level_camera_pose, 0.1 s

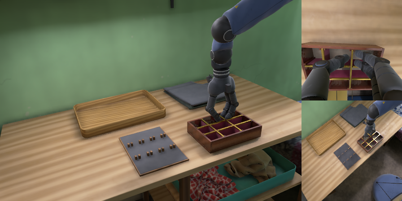R 259 523 927, 6 100 1, 92 -6 38, 14, tips 0 -19 177, 15 18 178, -15 18 178. Camera 579, -3 43 90, 100 6 0
R565631482506600501592494538014t500500500i500500500m500500500

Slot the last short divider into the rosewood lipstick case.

R565628482506600501592494538015i500499500m500502500
